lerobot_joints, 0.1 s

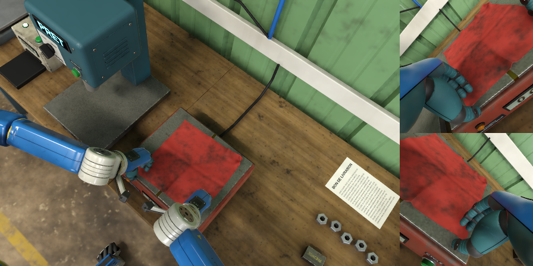R joints 47 47 -72 114 25 -75 81, 508 -95 16, -6 0 -100, 100 0 -6, 28, tips 15 25 124, 21 68 126, 4 68 125. L joints 37 45 -62 117 20 -81 75, 489 99 16, -5 0 -100, -100 0 5, 28, tips 15 -25 124, 21 -69 125, 4 -68 125. Torso joints 800. Base. Camera 305 -215 937, 39 26 -89, 65 -76 6
{"right_j1.pos": 47.3, "right_j2.pos": 47.2, "right_j3.pos": -71.6, "right_j4.pos": 113.8, "right_j5.pos": 25.3, "right_j6.pos": -75.2, "right_j7.pos": 81.5, "right_grip.pos": 29, "right_thumb_x.pos": 15.5, "right_thumb_y.pos": 25.3, "right_thumb_z.pos": 124.4, "right_index_x.pos": 20.9, "right_index_y.pos": 68.2, "right_index_z.pos": 125.6, "right_middle_x.pos": 4.1, "right_middle_y.pos": 68.3, "right_middle_z.pos": 125.1, "left_j1.pos": 36.7, "left_j2.pos": 44.6, "left_j3.pos": -61.9, "left_j4.pos": 117.3, "left_j5.pos": 19.6, "left_j6.pos": -80.6, "left_j7.pos": 74.8, "left_grip.pos": 29, "left_thumb_x.pos": 15.0, "left_thumb_y.pos": -25.3, "left_thumb_z.pos": 124.2, "left_index_x.pos": 21.0, "left_index_y.pos": -68.6, "left_index_z.pos": 125.1, "left_middle_x.pos": 4.1, "left_middle_y.pos": -68.2, "left_middle_z.pos": 124.9, "t1.pos": 800.0, "forward.pos": 0.0, "left.pos": 0.0, "turn_left.pos": 0.0}

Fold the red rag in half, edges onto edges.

{"right_j1.pos": 46.2, "right_j2.pos": 47.3, "right_j3.pos": -72.1, "right_j4.pos": 115.7, "right_j5.pos": 22.9, "right_j6.pos": -76.2, "right_j7.pos": 82.8, "right_grip.pos": 30, "right_thumb_x.pos": 15.4, "right_thumb_y.pos": 25.5, "right_thumb_z.pos": 124.3, "right_index_x.pos": 21.4, "right_index_y.pos": 68.9, "right_index_z.pos": 125.5, "right_middle_x.pos": 4.1, "right_middle_y.pos": 68.5, "right_middle_z.pos": 125.2, "left_j1.pos": 35.6, "left_j2.pos": 45.0, "left_j3.pos": -62.4, "left_j4.pos": 118.6, "left_j5.pos": 17.6, "left_j6.pos": -80.5, "left_j7.pos": 75.8, "left_grip.pos": 30, "left_thumb_x.pos": 15.3, "left_thumb_y.pos": -25.3, "left_thumb_z.pos": 123.8, "left_index_x.pos": 21.8, "left_index_y.pos": -69.4, "left_index_z.pos": 125.9, "left_middle_x.pos": 4.1, "left_middle_y.pos": -68.5, "left_middle_z.pos": 125.1, "t1.pos": 799.7, "forward.pos": 0.0, "left.pos": 0.0, "turn_left.pos": 0.0}
